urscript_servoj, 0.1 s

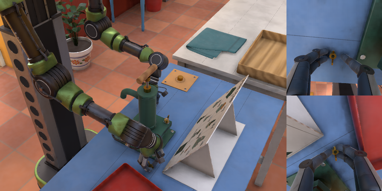R joints -4 15 64 39 -64 106, 576 -128 778, 0 0 -100, -42 -91 0, 8, tips 0 -13 144, 12 11 146, -12 12 146. L joints 0 -9 93 40 -85 86, 396 151 777, 0 0 -100, 0 -100 0, 32, tips 0 25 146, 12 -24 146, -12 -24 147. Torso joints 710. Base. Camera 953 -737 1737, -43 64 -64, 84 55 -1
servoj([-0.0631, 0.2667, 1.1244, 0.6769, -1.1131, 1.8497]) # right
rq_move(240) # right
set_thumb([0.000, -0.013, 0.144]) # right
set_index([0.012, 0.011, 0.146]) # right
set_middle([-0.012, 0.012, 0.146]) # right
servoj([0.0016, -0.1589, 1.6209, 0.7016, -1.4891, 1.4955]) # left
rq_move(191) # left
set_thumb([0.000, 0.025, 0.146]) # left
set_index([0.012, -0.024, 0.146]) # left
set_middle([-0.012, -0.024, 0.147]) # left
set_torso([0.710])
set_base([0.000, 0.000, 0.0000])

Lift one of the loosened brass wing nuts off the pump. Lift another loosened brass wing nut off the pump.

rq_move(255) # right
set_thumb([0.000, -0.005, 0.141]) # right
set_index([0.012, 0.004, 0.143]) # right
set_middle([-0.012, 0.005, 0.143]) # right
servoj([0.0005, -0.1576, 1.6189, 0.7015, -1.4911, 1.4930]) # left
rq_move(210) # left
set_thumb([0.000, 0.019, 0.146]) # left
set_index([0.012, -0.019, 0.146]) # left
set_middle([-0.012, -0.019, 0.147]) # left
set_base([0.000, 0.000, -0.0003])
